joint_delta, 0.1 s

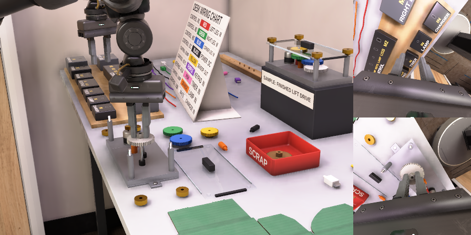R joints 115 41 -119 124 -70 8 -77, 442 -284 895, 0 0 -100, -92 40 0, 16. L joints 119 29 -111 125 -70 17 -66, 434 192 953, 0 0 -100, -94 -33 0, 35. Torso joints 659. Base. Camera 251 -1207 1272, 27 90 -35, 95 -30 -3

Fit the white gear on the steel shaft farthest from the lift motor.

R497500499500501496500494 B500500500
